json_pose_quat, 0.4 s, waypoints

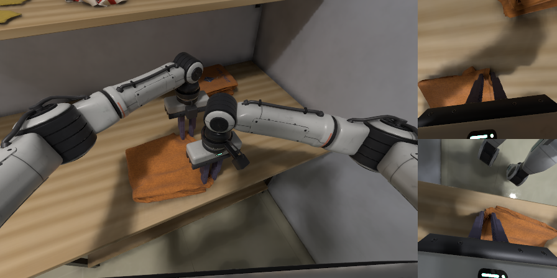R 391 -16 796, -3 9 -100, -38 92 10, 21. L 565 55 797, 0 11 -99, 37 -92 -10, 22. Base. Head -3 52. Camera 145 -4 1294, 62 -3 -78, -5 -100 0
{"right": {"position": [0.391, -0.016, 0.796], "rotation": [0.007, 0.193, -0.980, -0.049], "gripper": 0.021}, "left": {"position": [0.565, 0.055, 0.797], "rotation": [0.053, -0.980, -0.191, -0.008], "gripper": 0.022}, "base": [0.000, 0.000, 0.000], "head": [-0.052, 0.901]}

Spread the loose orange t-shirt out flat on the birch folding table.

{"right": {"position": [0.388, -0.011, 0.793], "rotation": [0.011, 0.192, -0.980, -0.048], "gripper": 0.010}, "left": {"position": [0.562, 0.062, 0.794], "gripper": 0.010}}
